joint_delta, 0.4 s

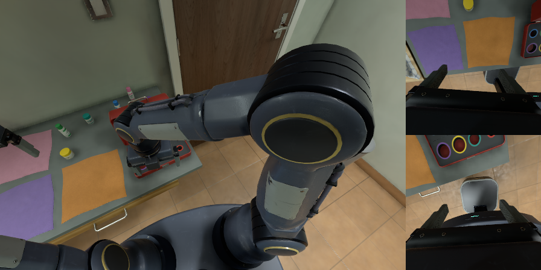R joints -67 32 -21 107 -3 58 50, 304 56 1020, 0 0 -100, 0 -100 0, 110. L joints 20 15 -6 82 -17 75 -23, 419 460 1073, 0 0 -100, 0 -100 0, 110. Torso joints 530. Base. Head -15 55. Camera 42 -17 1532, 55 -15 -82, -26 -97 0

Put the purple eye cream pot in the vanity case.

R500499500501500500500500 L499499500501499500501500 B501486519
